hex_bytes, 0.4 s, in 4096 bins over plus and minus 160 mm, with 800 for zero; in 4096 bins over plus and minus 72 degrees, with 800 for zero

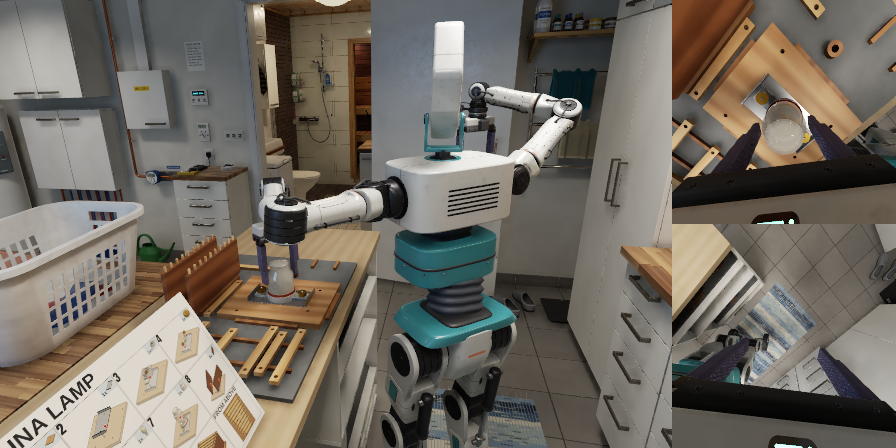R 511 327 1601, 0 100 0, 91 0 42, 128. L -181 543 1130, 0 100 0, 78 0 63, 87. Base. Camera 647, -1 33 94, 100 3 0

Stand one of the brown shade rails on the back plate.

8008008008008008000008038007D8800800800517800800800
